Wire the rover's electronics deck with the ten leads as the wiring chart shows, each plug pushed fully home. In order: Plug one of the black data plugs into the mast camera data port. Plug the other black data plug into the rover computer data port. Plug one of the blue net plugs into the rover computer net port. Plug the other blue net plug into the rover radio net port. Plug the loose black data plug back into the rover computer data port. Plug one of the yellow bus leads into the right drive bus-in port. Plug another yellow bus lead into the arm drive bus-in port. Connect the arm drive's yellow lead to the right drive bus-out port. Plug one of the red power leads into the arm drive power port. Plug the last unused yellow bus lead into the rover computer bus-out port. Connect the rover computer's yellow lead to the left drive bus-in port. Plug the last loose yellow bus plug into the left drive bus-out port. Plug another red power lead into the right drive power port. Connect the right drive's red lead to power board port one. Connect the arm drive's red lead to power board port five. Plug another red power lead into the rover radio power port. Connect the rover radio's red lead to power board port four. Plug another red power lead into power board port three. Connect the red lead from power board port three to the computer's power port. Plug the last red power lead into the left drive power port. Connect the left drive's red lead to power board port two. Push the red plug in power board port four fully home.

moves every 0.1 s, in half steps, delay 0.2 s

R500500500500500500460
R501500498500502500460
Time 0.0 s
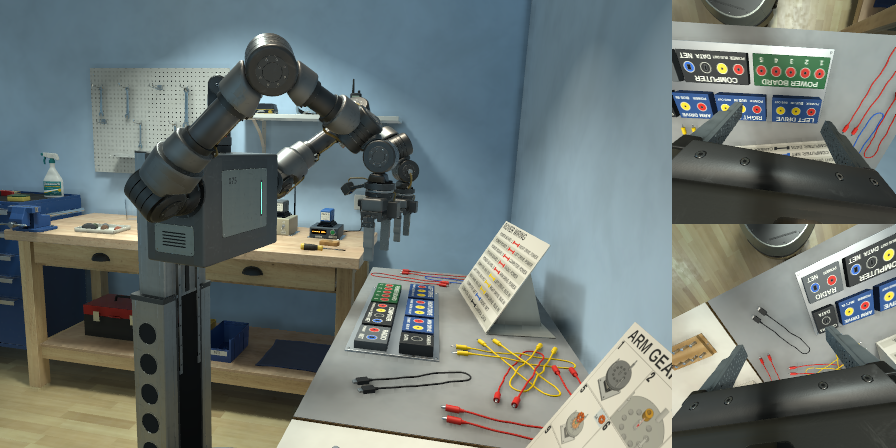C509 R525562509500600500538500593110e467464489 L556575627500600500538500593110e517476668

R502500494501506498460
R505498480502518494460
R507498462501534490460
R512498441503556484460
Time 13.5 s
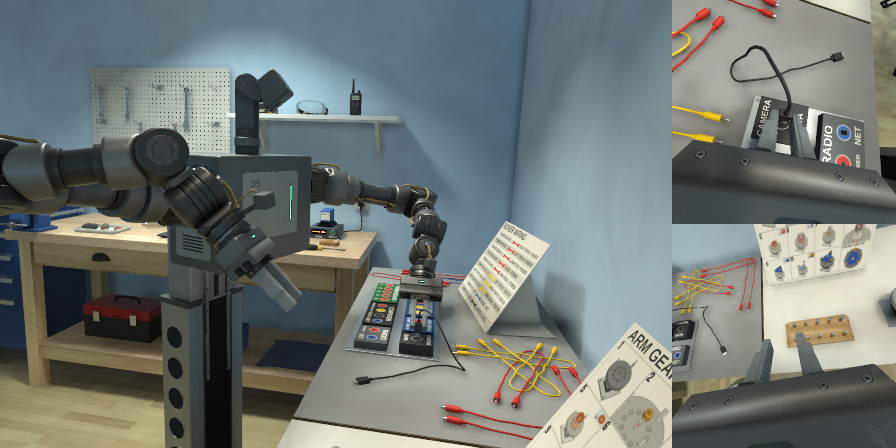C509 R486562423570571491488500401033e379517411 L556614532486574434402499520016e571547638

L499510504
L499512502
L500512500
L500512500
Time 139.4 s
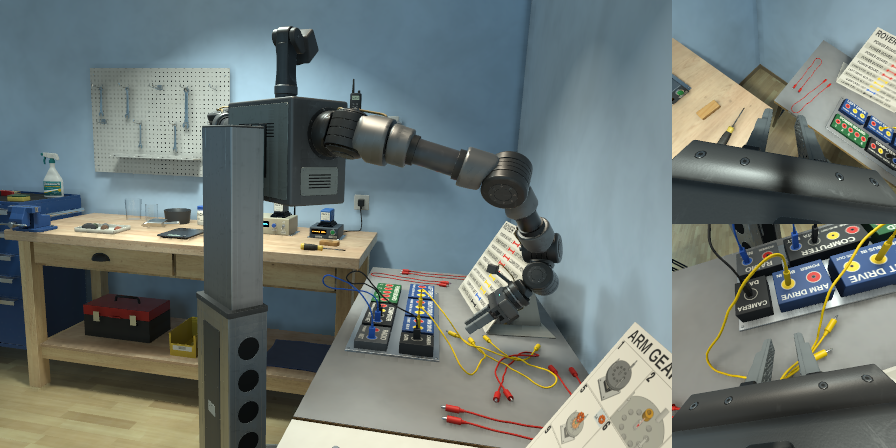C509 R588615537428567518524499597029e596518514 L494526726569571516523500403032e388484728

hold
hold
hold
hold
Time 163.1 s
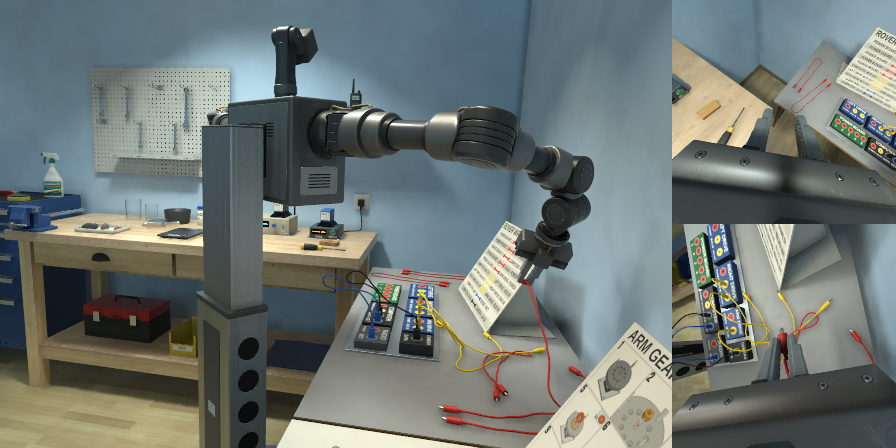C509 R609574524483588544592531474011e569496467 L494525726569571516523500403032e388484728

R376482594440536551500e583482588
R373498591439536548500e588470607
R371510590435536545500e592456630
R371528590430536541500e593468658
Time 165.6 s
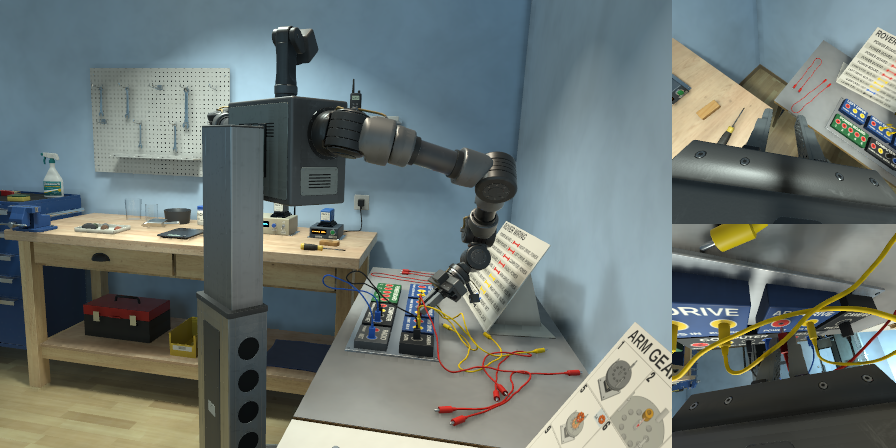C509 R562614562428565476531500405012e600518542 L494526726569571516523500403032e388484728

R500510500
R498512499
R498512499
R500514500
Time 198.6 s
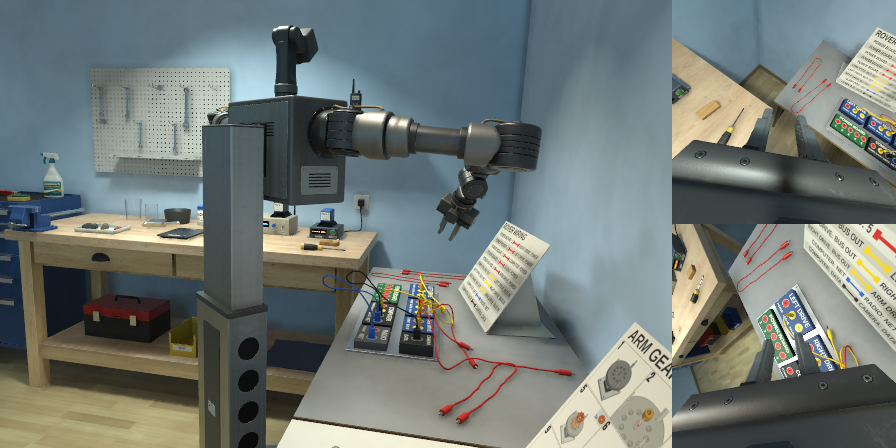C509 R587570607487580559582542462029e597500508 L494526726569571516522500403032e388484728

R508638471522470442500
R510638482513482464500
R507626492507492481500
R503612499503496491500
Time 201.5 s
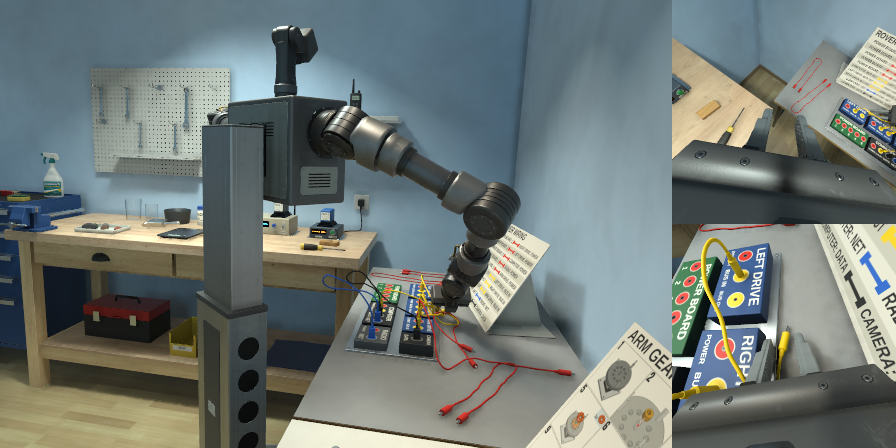C509 R588626603502567575600500497029e587535507 L494526726569571516523500403032e388484728

hold
hold
hold
hold
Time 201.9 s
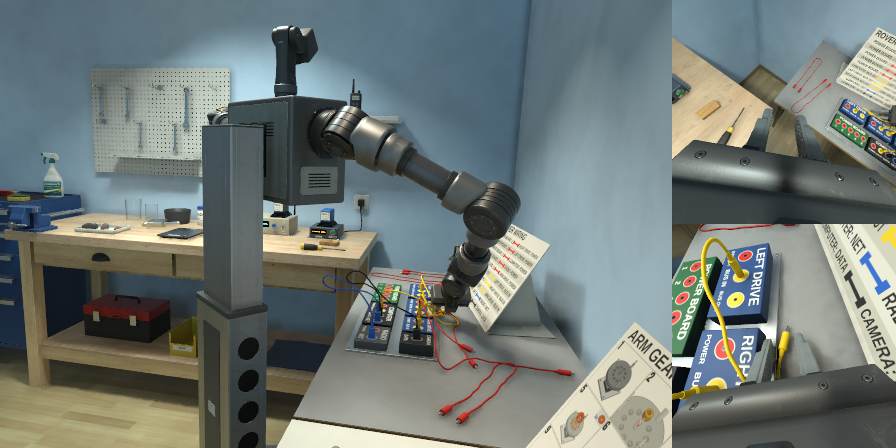C509 R588626603502567575600500497029e587535507 L494526726569571516523500403032e388484728

hold
hold
hold
hold
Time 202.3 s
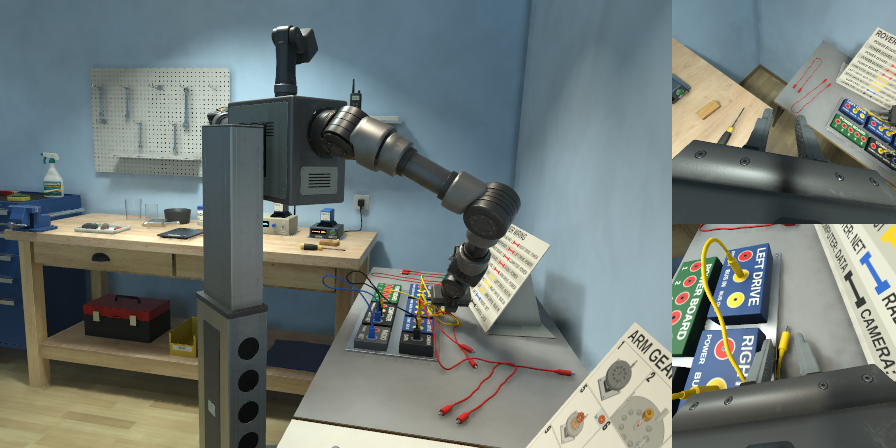C509 R588626603502567575600500497029e587535507 L494526726569571516522500403032e388484728

R500504500498500499471
hold
hold
R504504501501500498500
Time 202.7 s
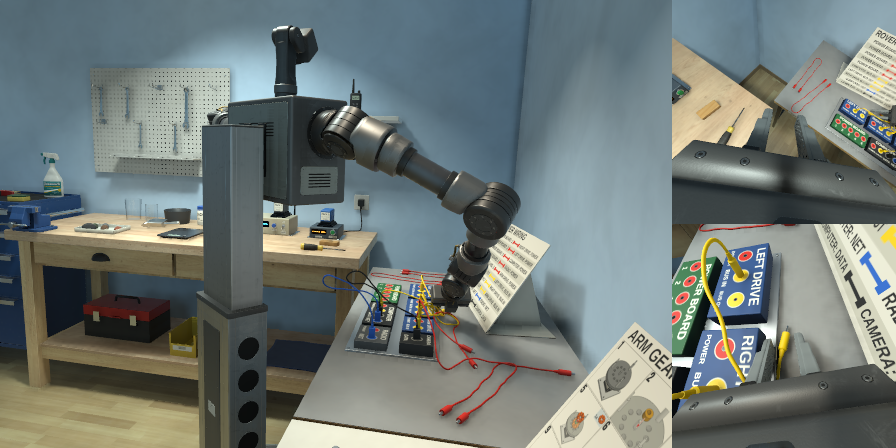C509 R588626603502567574600500497026e587535507 L494526726569571516522500403032e388484728

hold
hold
R502496501
R502482501
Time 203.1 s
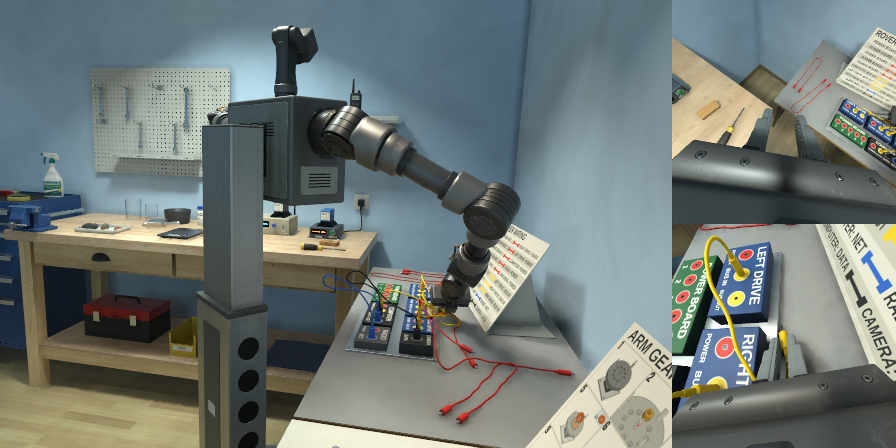C509 R588627603502567575600500498011e587535507 L494525726569571516522500403032e388484728

R502456501
R499428497
R496412499499500502500
R494414500499502504500
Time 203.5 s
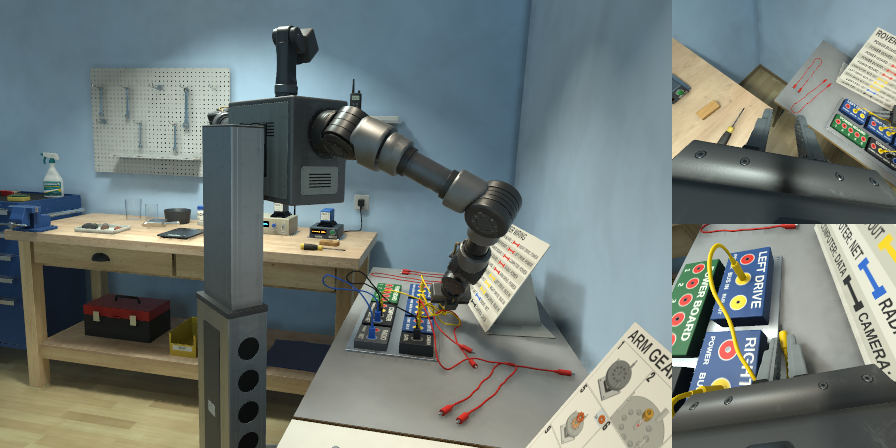C509 R588624603502567574600499497011e588533506 L495526726569571516523500403032e388484728

R495410502495504509500
R498396506493508514500
R499382510483514530500e523420500
R497378516471526551500e536412532
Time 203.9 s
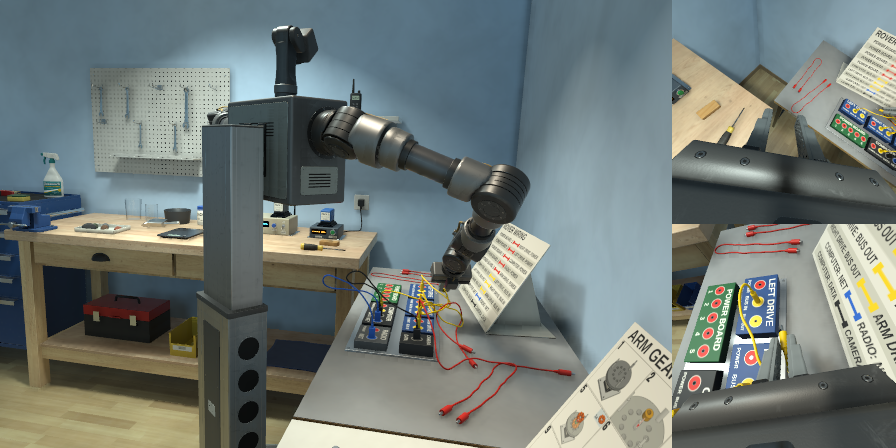C509 R588607603502568573600501496011e589524500 L494525726569571516523500403032e388484728

R492396523457540568500
R492424529446550574500
R490458535439554572500
R489482538436556569500
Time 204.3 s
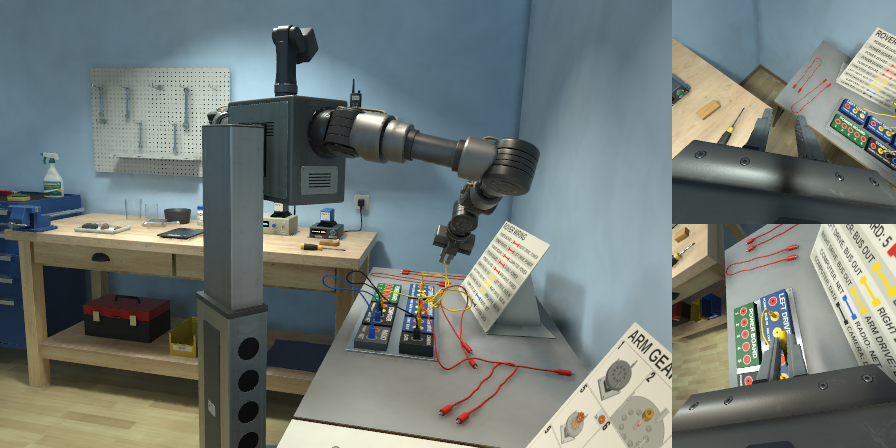C509 R587585605492578562593528478011e595509504 L494525725569571516523500403032e388483728

R486498540431560563500
R486510540427562557500
R487522536425560550500e505496663
R486534533425558546500e493496667
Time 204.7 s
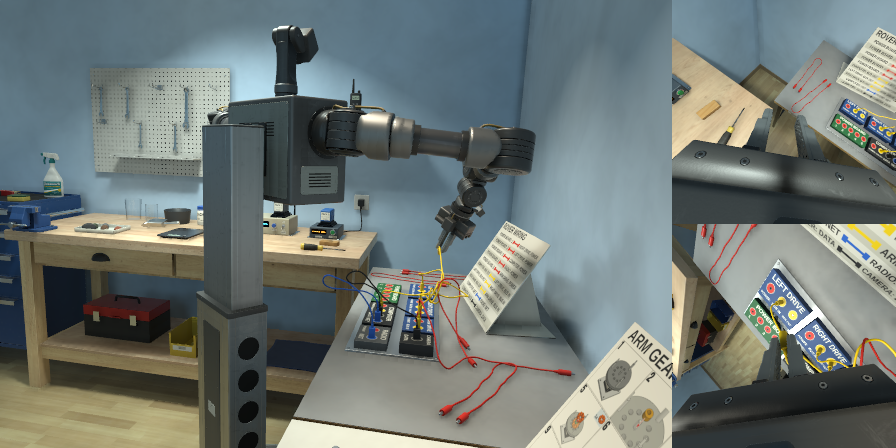C509 R585580612471589535559545433011e602502528 L495526726569571516523500403032e388483728

R489558526431550535500e479512658
R494592517445538525500e467546637
R496616505463524515500e463570606
R498620499481514506500
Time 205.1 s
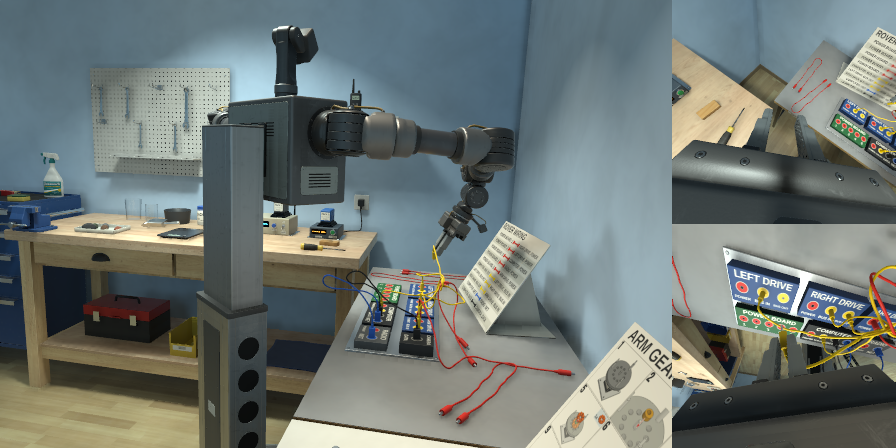C509 R582586618451587506517516403011e601502558 L494526726569571516523500403032e388484728

R496596501
R489566502498502499500
R478536509
R468516514
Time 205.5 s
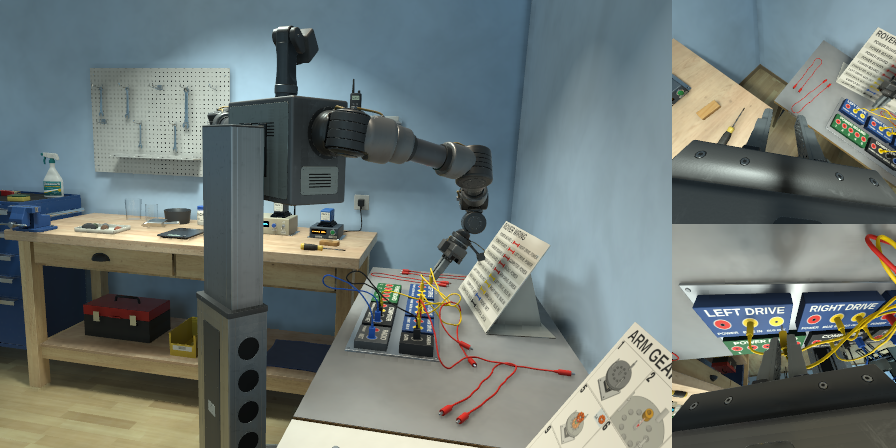C509 R582609619446584497505500400011e593517575 L495526726569571516523500403032e388484728

R467506516
R475500512
R485500505
R493498502
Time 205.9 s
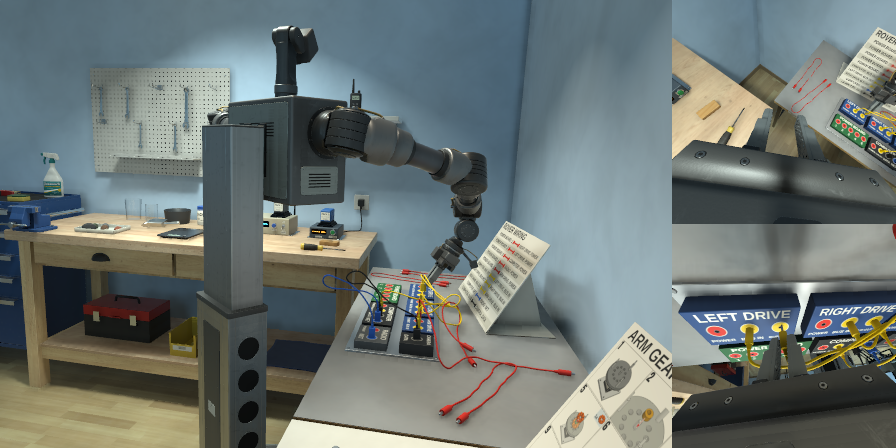C509 R577612621446584497505499400011e592519576 L494526726569571516523500403032e388484728

hold
hold
hold
hold
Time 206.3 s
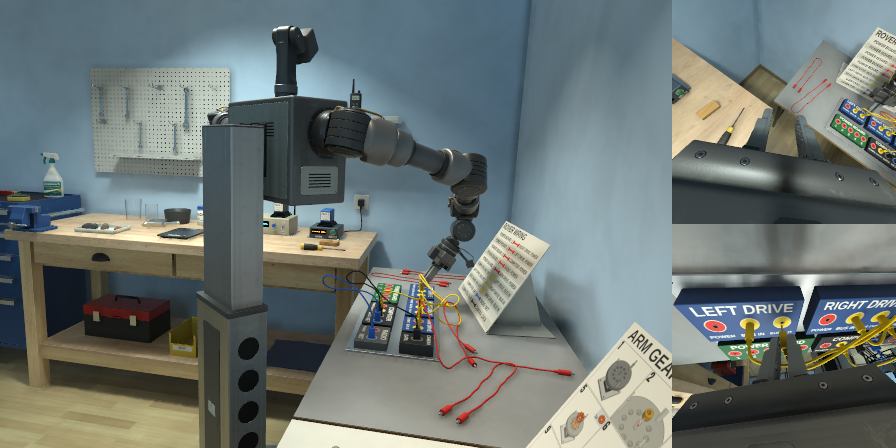C509 R575612622446584497505500400011e592519575 L494526726569571516523500403032e388484728

R499500497
R497502497502500501500
R495506496
R497510497
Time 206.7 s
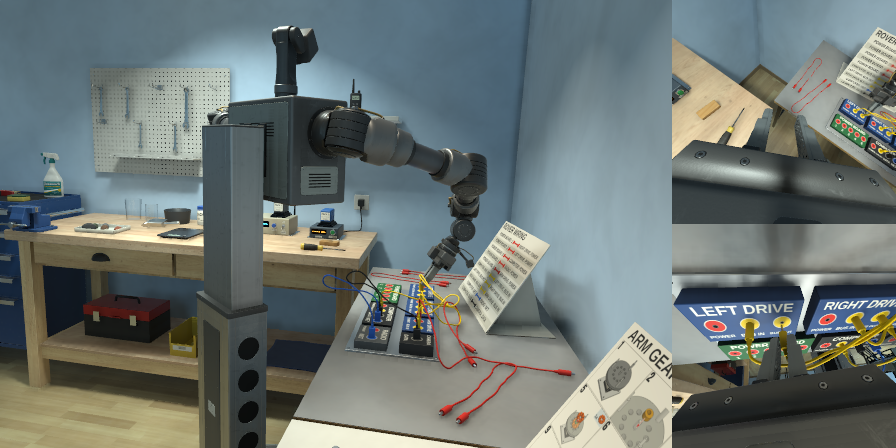C509 R575612622446584497505499400011e592519575 L494526726569571516523500403032e388484728

R498514499
R498516499
R499520497
R502502501500500500500
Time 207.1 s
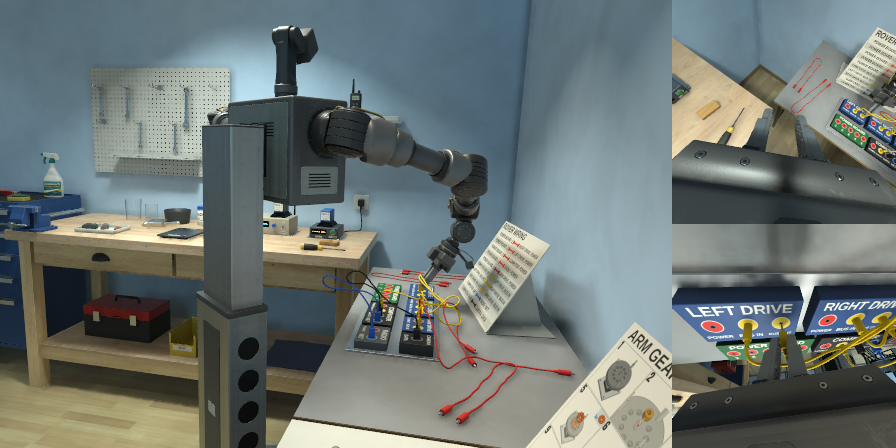C509 R574613621445583498505500400011e592520575 L494525726569571516523500403032e388484728

R503500499
hold
hold
hold
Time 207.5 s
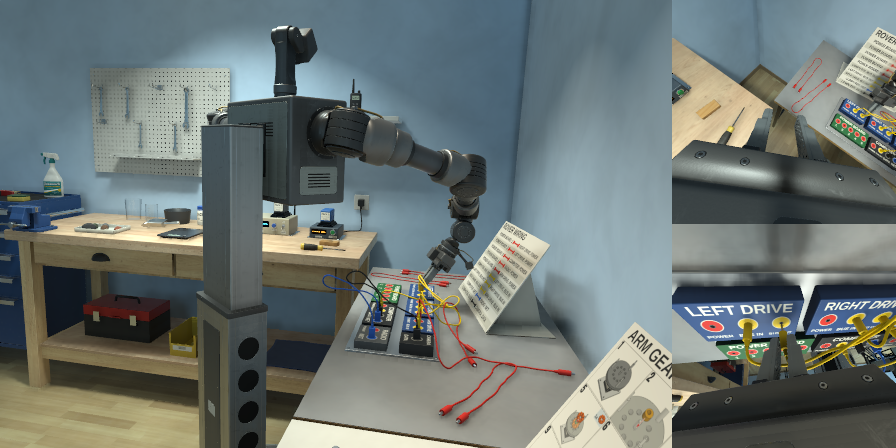C509 R574613622445583498505501400011e592520575 L494526726569571516523500403032e387484728

hold
hold
R500502500
R501504498
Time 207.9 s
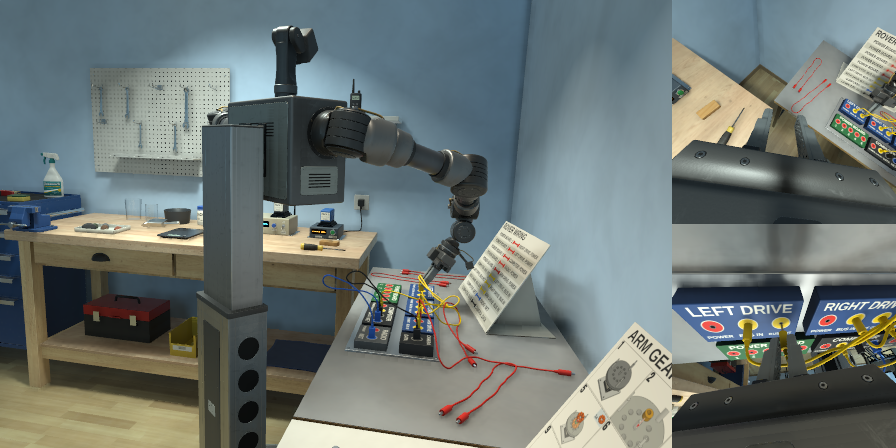C509 R574613621445583498505501400011e592520574 L494525726569571516522500403032e388484728

R499506497
R499506497499500497500
hold
hold
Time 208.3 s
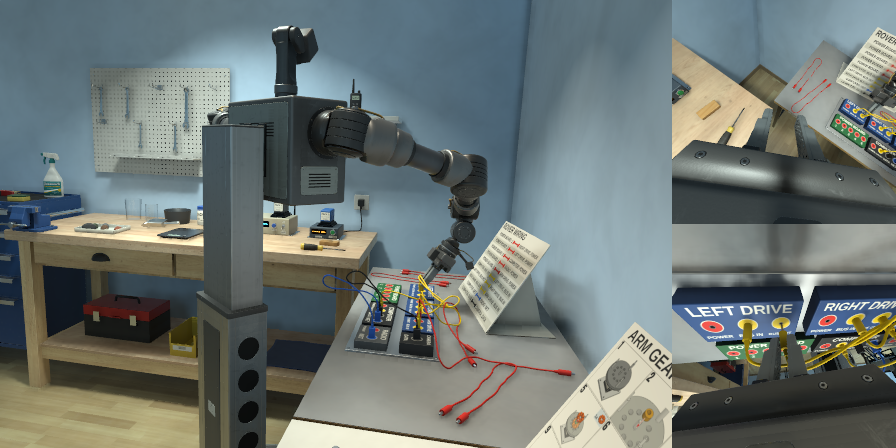C509 R574613621445583498505501400011e592520575 L494526726569571516522500403032e388484728

R501506498
hold
R503506497
R501506496
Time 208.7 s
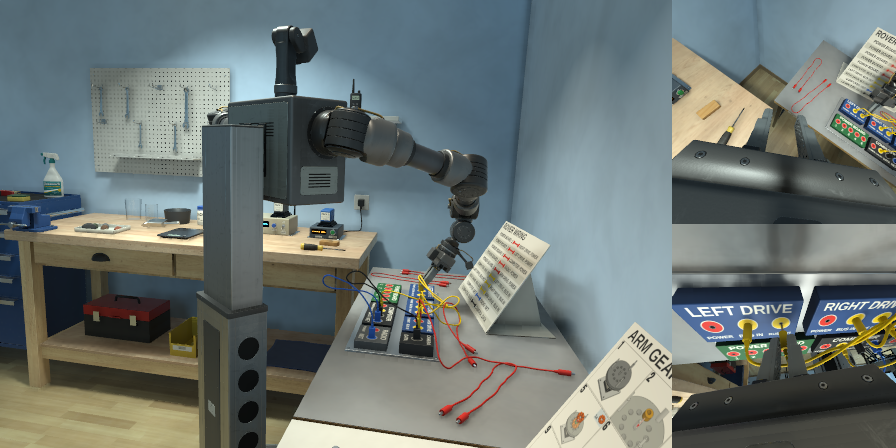C509 R574613621445584497505500400011e592520575 L494526726569571516523500403032e388484728

R500506494
R499506496
hold
hold
R499506497
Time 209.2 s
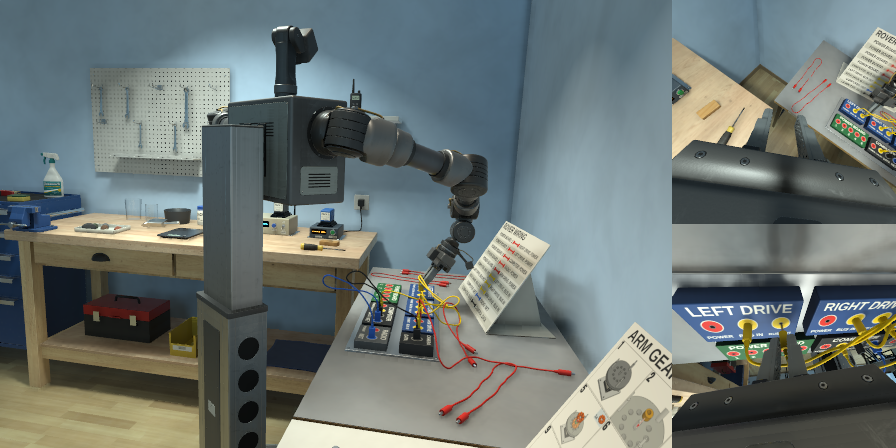C509 R574613621445584498505501400011e593520574 L494526726569571516523500403032e388484728

R498506499
R500506500
R502506501
hold
R504506499
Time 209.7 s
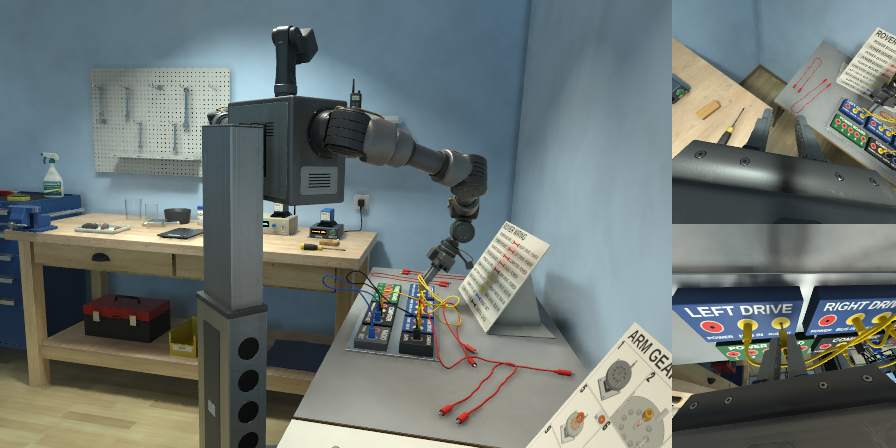C509 R574613621445584497505500400011e592520575 L494526726569571516522500403032e388484728

hold
hold
R507506498
R506506496
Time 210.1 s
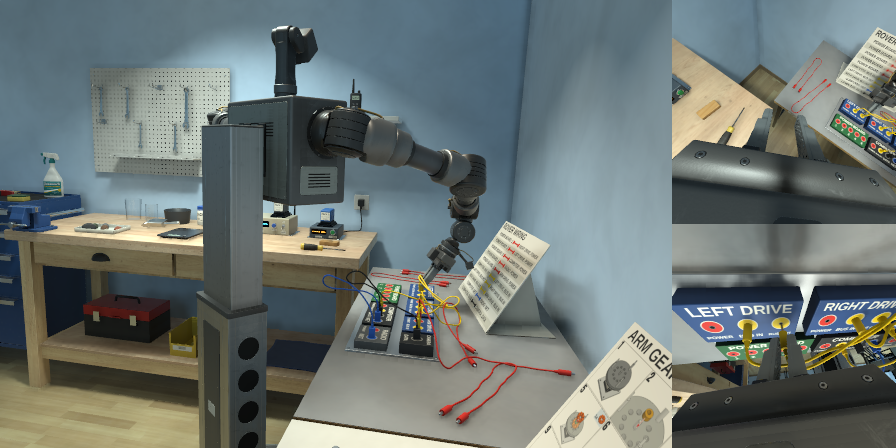C509 R574613621445583497505500400011e592520575 L494526726569571516522500403032e388484728

hold
hold
R499504497
R499504497
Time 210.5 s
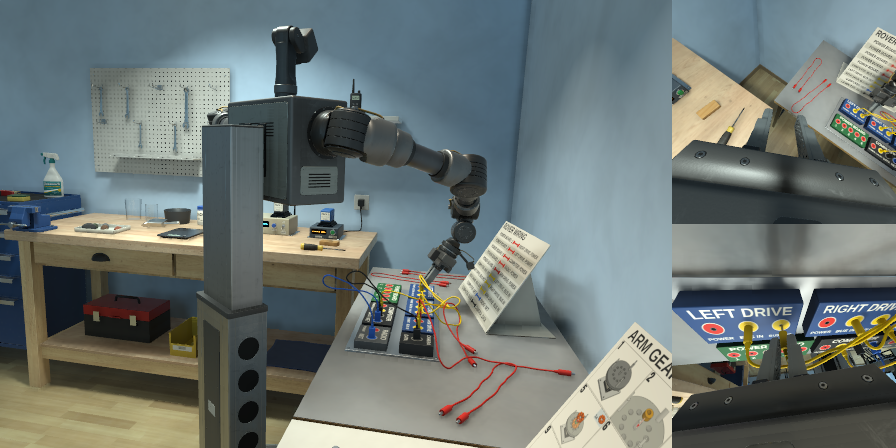C509 R575613621445584498505501400011e592520575 L494526726569571516523500403032e388484728

R499504497
R499506497500500500500
R498506499
R500508500
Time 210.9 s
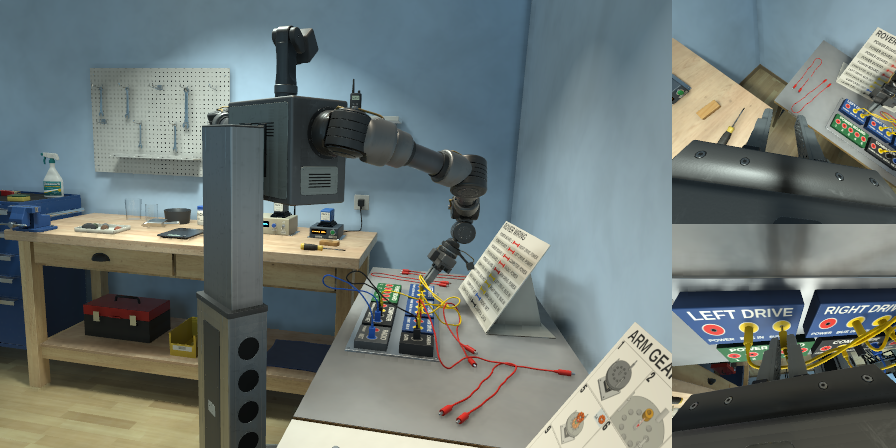C509 R575614621446584498505500400011e592520575 L494526726569571516523500403032e388484728

R500508500
R498510499502500501500
R498508499
R500508500
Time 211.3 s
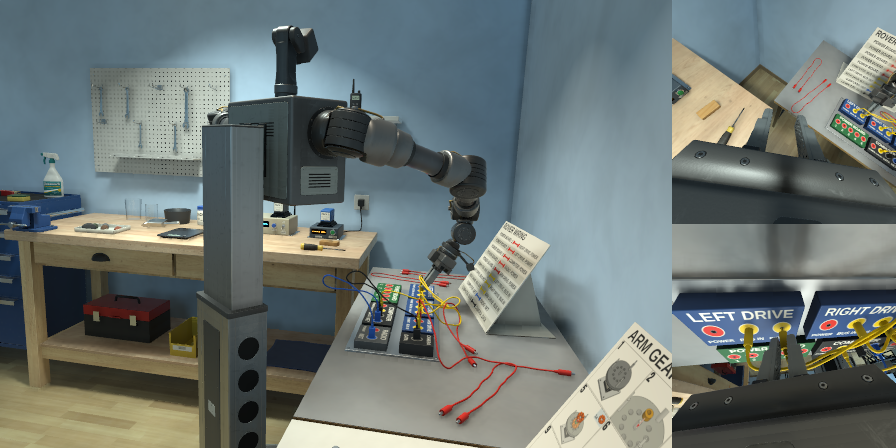C509 R575614621445584498505501400011e592521575 L494526726569571516522500403032e388484728

R500510500499500502500
hold
R498512499
R498510499500500500500
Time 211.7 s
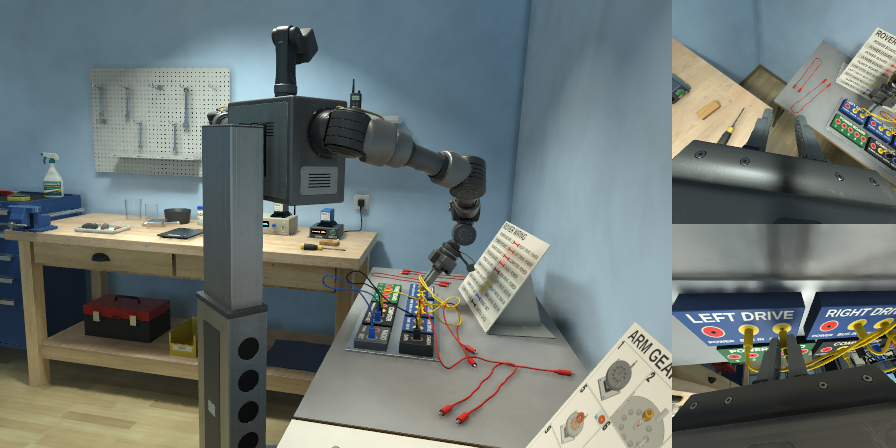C509 R575615621445583499505502400011e592521575 L494525726569571516522500403032e388484728

R498512499
R498512499499500502500
hold
R498512499499500502500
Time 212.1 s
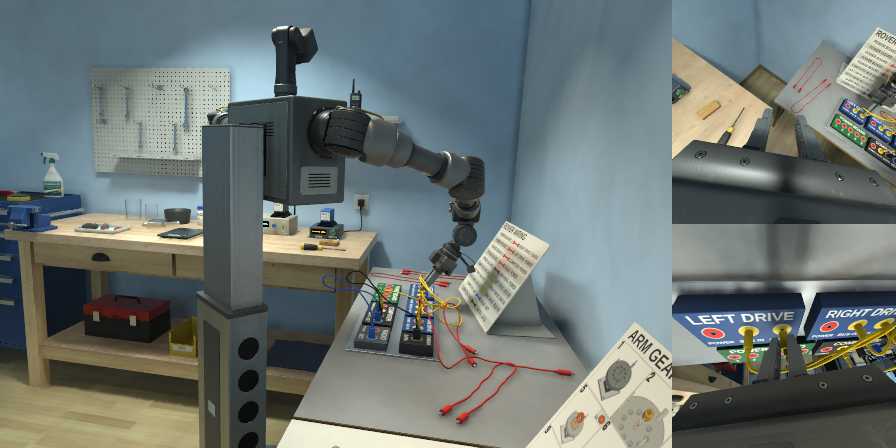C509 R575615621444583499505502400011e591522576 L494526726569571516522500403032e388484728

R496514499499500502500
R496512499499500502500
R496510499499500502500
R498510499499500502500
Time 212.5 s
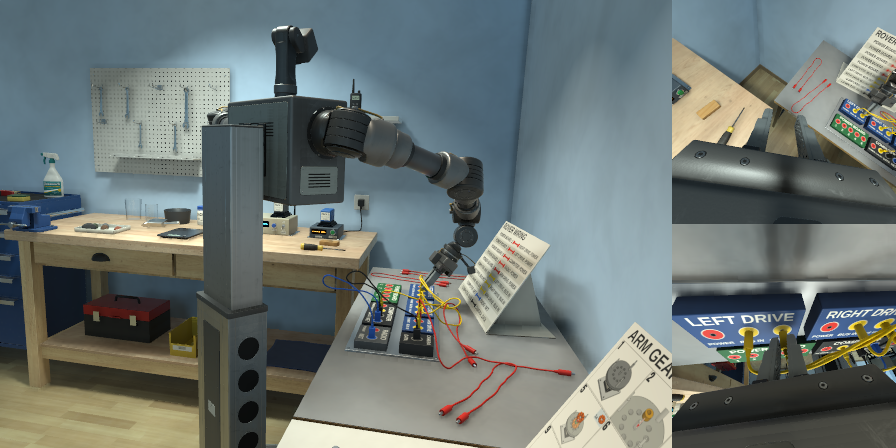C509 R575616621442582498505501400011e590522577 L494526726569571516523500403032e388484728

hold
R496512499497500501500
R496512499499498502500
R496512499499498502500
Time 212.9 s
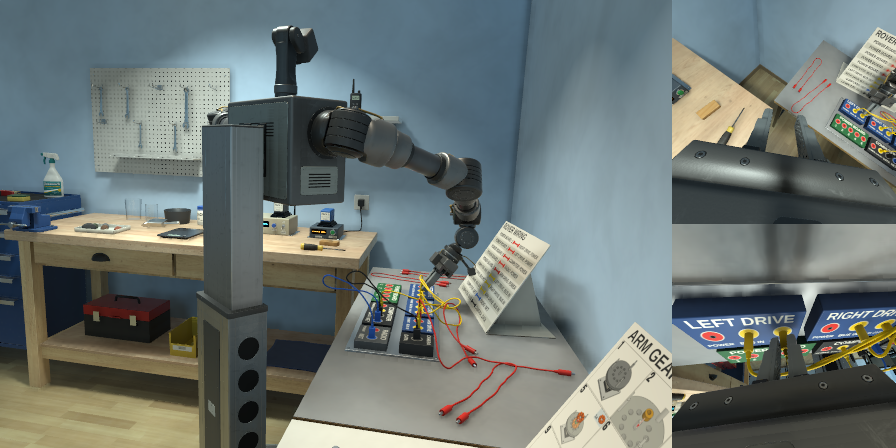C509 R575616621441581498504501400011e590523578 L494526726569571516523500403032e388484728

R498512499499500502500
hold
R500500500500500500500
hold
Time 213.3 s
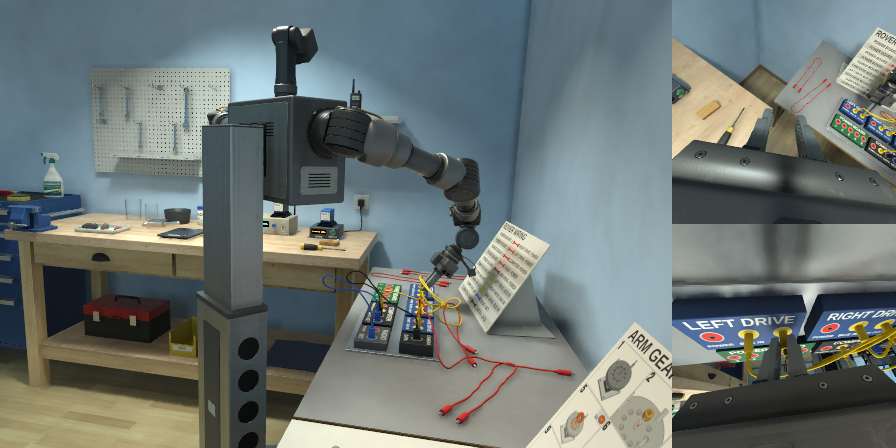C509 R575616622439579498505501400011e589523580 L494525726569571516523500403032e388484728

hold
hold
hold
hold
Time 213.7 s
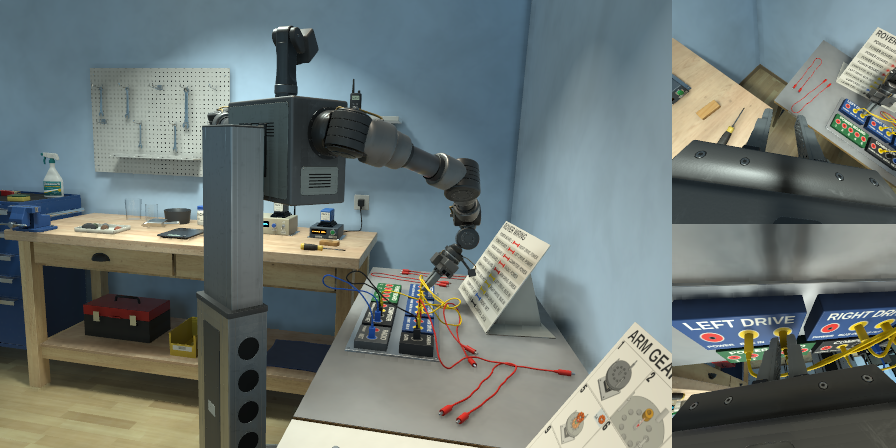C509 R575616622439579498505501400011e589523580 L495526726569571516522500403032e388484728

R502504501
R502508501
R502510501
R502514501
R502518501
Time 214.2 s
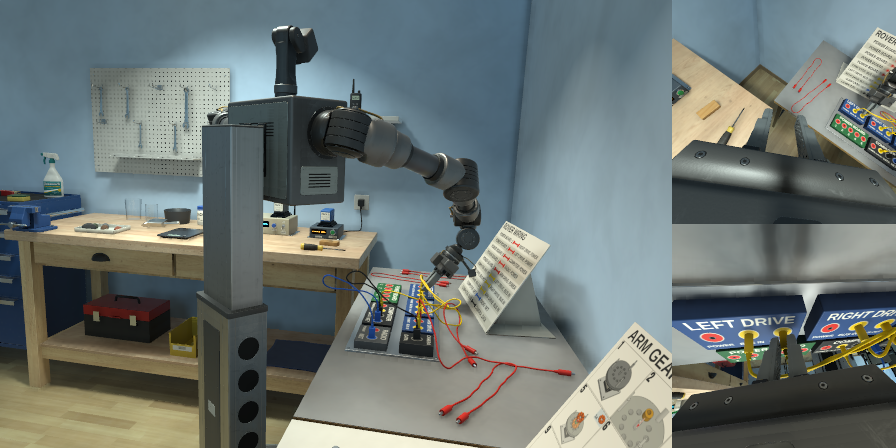C509 R575616622439579498505501400011e588523581 L494525726569571516522500403032e388484728

R502502501500500500500
R502502501501500498500
hold
hold
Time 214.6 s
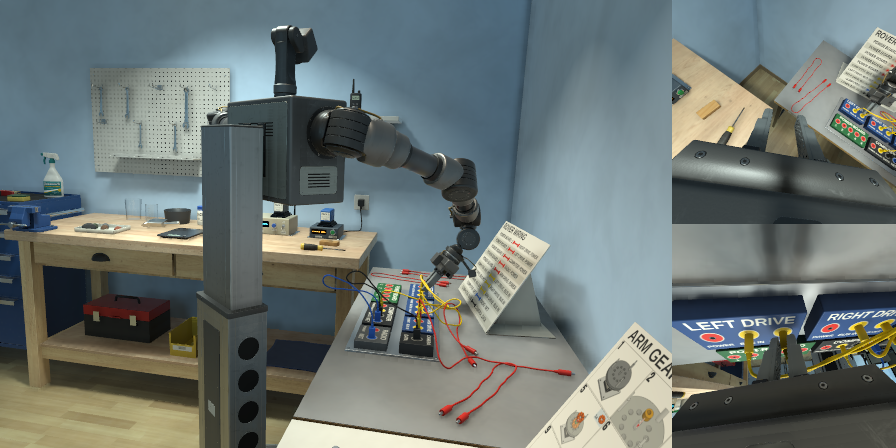C509 R575616622439579497505501400011e588524582 L494526726569571516523500403032e388484728

hold
hold
hold
R502502501501500498522
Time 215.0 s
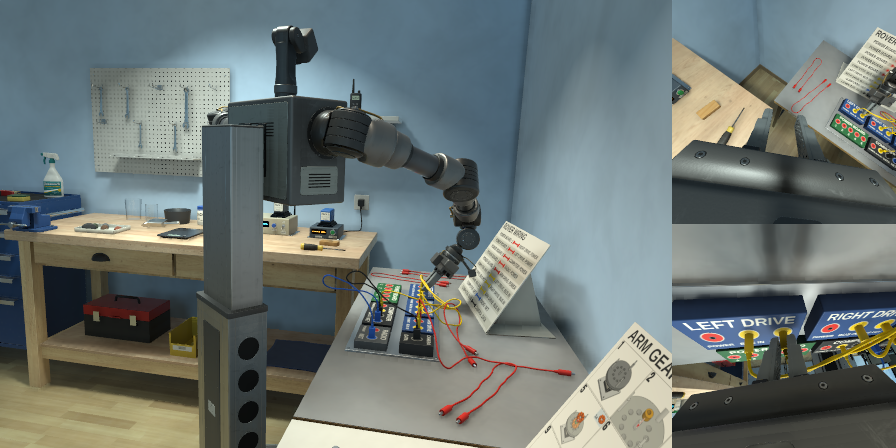C509 R575616622439579498505501400011e588523581 L494525726569571516523500403032e388484728

hold
hold
hold
hold
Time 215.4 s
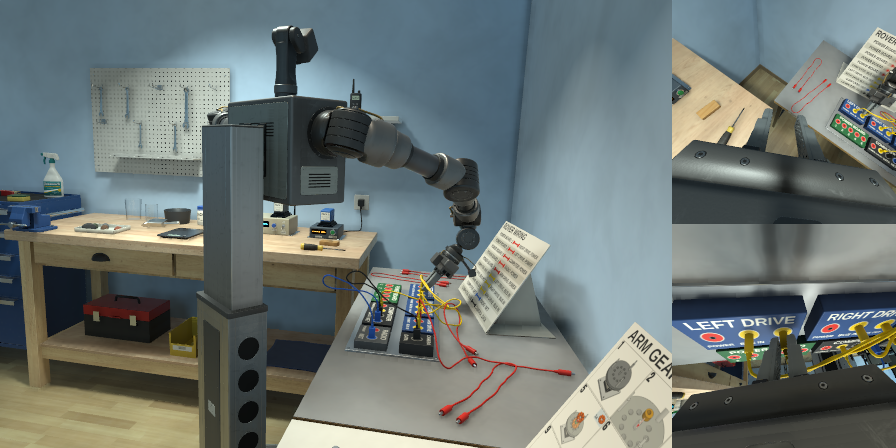C509 R575616622439579498505501400017e589523581 L494526726569571516522500403032e388484728

hold
R501498498
R505492498
R513482498
R528462499
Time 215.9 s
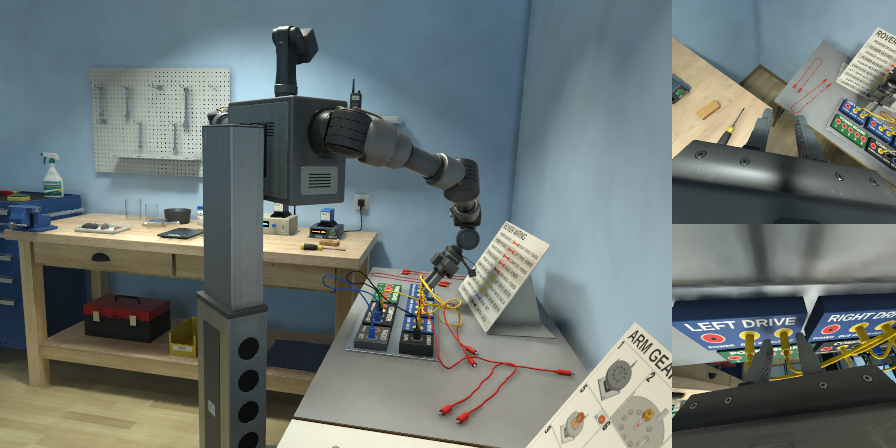C509 R576617622439580498505501400033e589523580 L494526726569571516523500403032e388484728

R542440500
R548430502
R544432501
R532442500501498498500e508450501
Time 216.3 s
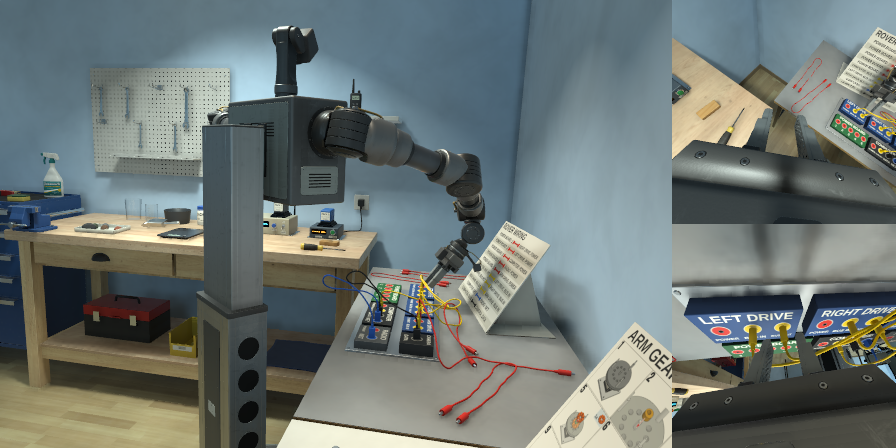C509 R580610621440580498505501400033e590519581 L495526726569571516523500403032e388484728

R519448500503498497500e519450483
R509438493512494491500
R508418482521488482500
R515414463535480468500
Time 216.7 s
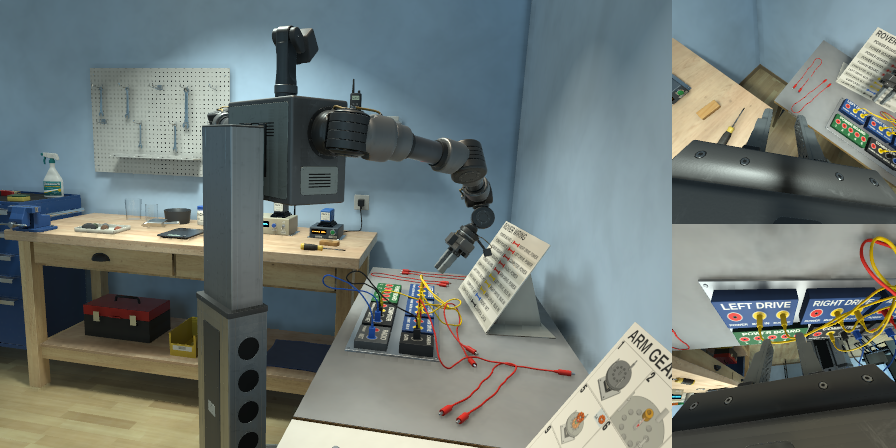C509 R587597622441581499506502400033e594507577 L494526726569571516522500403032e388484728

R519424445547472457500e545452317
R523440429552466448500e526470304
R532448420556460437500e507474297
R537446411557456429500
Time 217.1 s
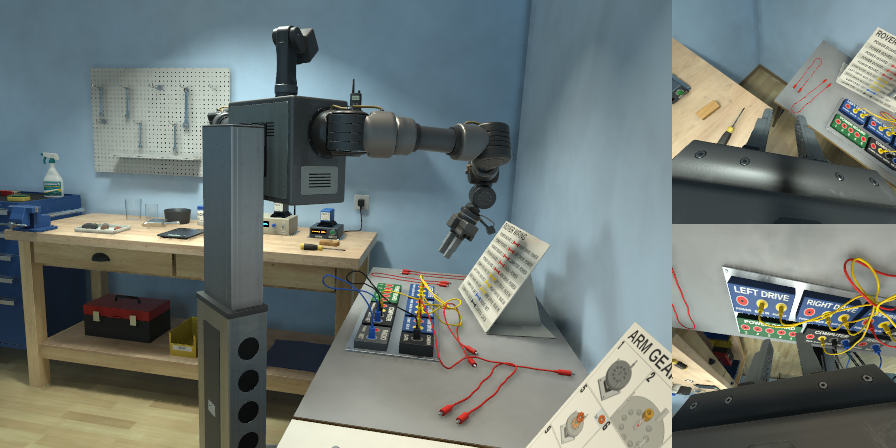C509 R589584616456589509519519404033e602498555 L494526726569571516522500403032e388484728

R537426407551456427500
R535406406543458424500
R531392411537460420500
R528394421532462420500
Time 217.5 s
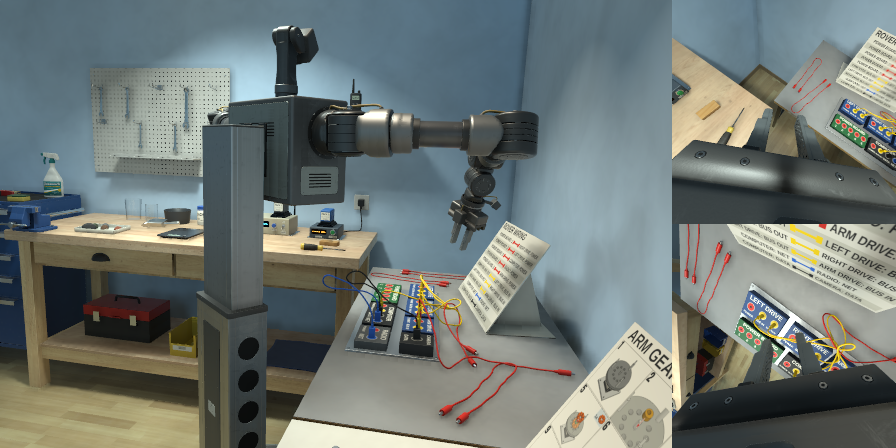C509 R597570598496592539561533428033e597492507 L495526726569571516522500403032e388484728

R521414440525468428500
R516442459517478445500
R511472481510488465500
R506490494504494482500
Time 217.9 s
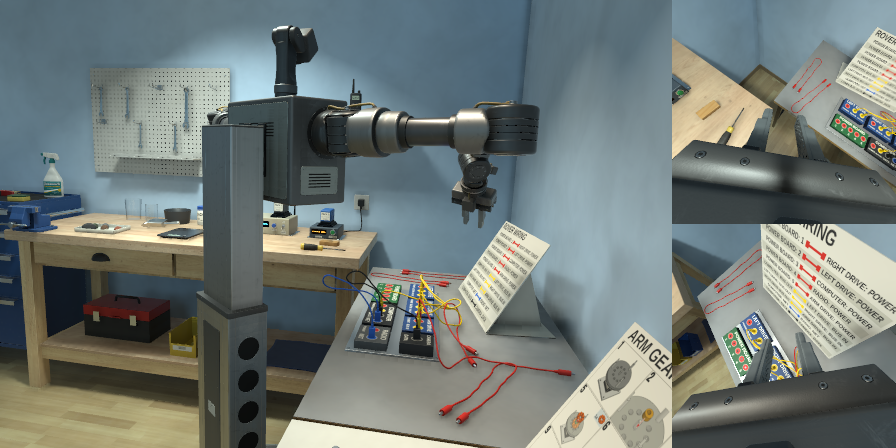C509 R602553584525578557585511448033e584492483 L494525726569571516522500403032e388484728

R502498501502496494500
hold
hold
hold
